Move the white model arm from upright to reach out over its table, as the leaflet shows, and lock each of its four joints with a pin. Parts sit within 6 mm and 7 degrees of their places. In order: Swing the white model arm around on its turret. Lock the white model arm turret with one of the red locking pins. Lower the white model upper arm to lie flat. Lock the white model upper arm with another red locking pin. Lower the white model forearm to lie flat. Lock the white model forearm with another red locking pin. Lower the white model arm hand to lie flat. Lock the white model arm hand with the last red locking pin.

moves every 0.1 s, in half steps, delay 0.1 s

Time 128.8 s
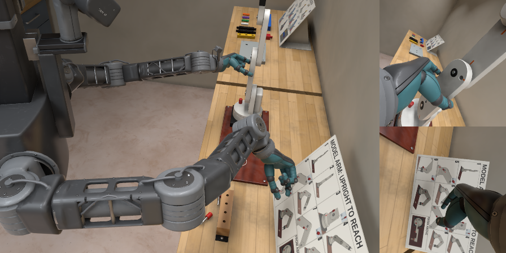C539 R577701424518571432581528551015t515526624i515568625m506543574r490540566e502642368 L567677567593534484483500402054t515497624i515401626m506457574r490460566e431685557

hold
Lt500496500
Lt500496500i500502500
Lt501484500i501515503m500500498r500500498
Lt502472497i501527503m500500497r500500497
Lt502467495i501529501m500500497
Lt502466494m500500497r500500497
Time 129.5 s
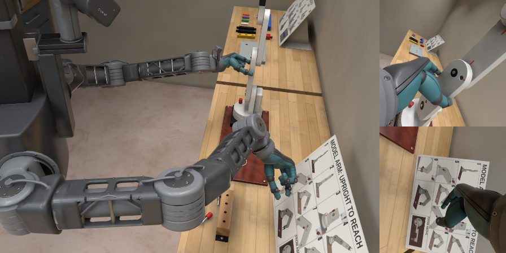C539 R577701424518571432581528551015t515526624i515568625m506543574r490540566e502642368 L567677567593534484483500401046t515493625i515406627m506457572r490460564e431685557

L501500498503500500500m500500497r500500497
L497500488514498498500m500500497
L495502474525498497500i502526501m500500497r500500497
L494504465532500494500t500471495i503529501m500500497
L492506458536500492500
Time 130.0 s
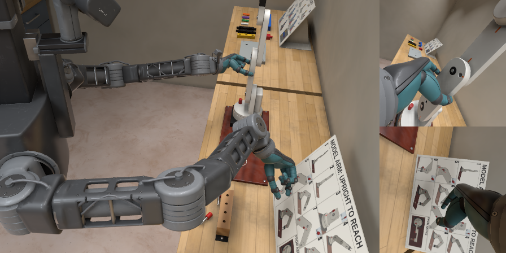C539 R577700424518571432581528551015t515526624i515568625m506543574r490540566e502642368 L567677565593535487483509402043t517488624i513405626m506457568r490460560e431687556

L492508458538500494500t497473495m500500497r500499498e493518492
L492510458538500494500e493516492
L492514461538500494500e493518492
L492516461537500491500t496473495m500499499r500499499e493520490
L491518463537500491500
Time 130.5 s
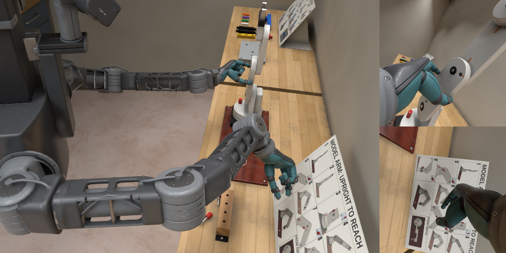C539 R577700424518571432581528551015t515526624i515568625m506543574r490540566e502642368 L566680556595532497484540410043t518488625i514404626m506456564r490459557e429691554

L491520463538500494500
L491522466538500494500
L491524468539500492500
L492526471536500492500
L491522476530500493500t495472495i504530501m500499499r500499499
